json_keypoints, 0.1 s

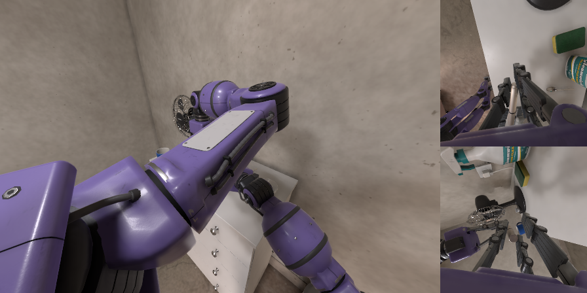R 494 410 159, 35 91 -24, -53 -2 -85, 25. L 504 526 178, 0 0 -100, 100 10 0, 13. Camera 101 61 547, 65 58 -49, 67 -74 0
{"right": {"points": [452.1, 301.3, 187.8, 505.5, 410.7, 178.1, 481.8, 409.7, 140.1]}, "left": {"points": [504.0, 526.0, 298.0, 520.4, 527.6, 177.9, 487.2, 524.5, 178.0]}}

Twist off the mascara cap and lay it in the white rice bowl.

{"right": {"points": [452.1, 305.7, 187.8, 505.8, 414.9, 178.1, 482.0, 414.0, 140.1]}, "left": {"points": [503.9, 525.8, 297.7, 516.9, 527.0, 177.6, 490.2, 524.4, 177.7]}}
